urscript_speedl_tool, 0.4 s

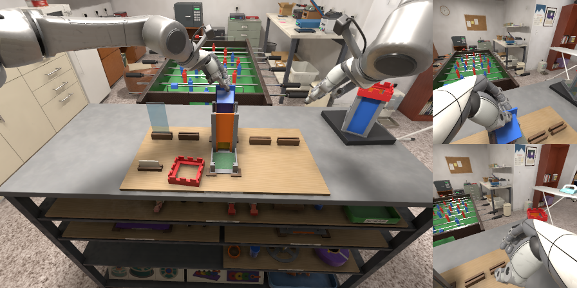R 251 237 489, -43 82 38, 69 3 72, 38, tips 14 24 134, 26 78 135, 7 78 135, -11 43 72. L 29 263 601, 57 82 -4, -9 2 -100, 0, tips 18 -46 133, 25 -62 134, 6 -61 132, -11 -43 71. Camera 485, 0 63 78, 100 0 0

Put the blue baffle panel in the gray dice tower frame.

speedl(in_tool([0.000, 0.000, 0.000, 0.00, 0.00, 0.00]), a=5) # right
rq_move(161) # right
set_thumb([0.000, 0.000, 0.000]) # right
set_index([0.000, 0.000, 0.000]) # right
set_middle([0.000, 0.000, 0.000]) # right
set_ring([0.000, 0.000, 0.000]) # right
speedl(in_tool([-0.068, 0.003, 0.099, 0.00, 0.00, 0.00]), a=5) # left
rq_move(255) # left
set_thumb([0.000, 0.000, 0.000]) # left
set_index([0.000, 0.000, 0.000]) # left
set_middle([0.000, 0.000, 0.000]) # left
set_ring([0.000, 0.000, 0.000]) # left
